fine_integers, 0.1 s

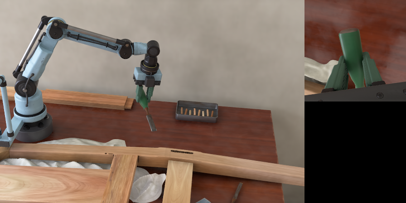R 421 83 937, -16 0 -99, 92 35 -15, 30. Camera 628 -1559 1947, -9 85 -53, 99 12 2
42109,8321,93720,-17149,-24750,1391,3004

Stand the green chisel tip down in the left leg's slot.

42563,8102,94820,-16682,-25015,1332,0
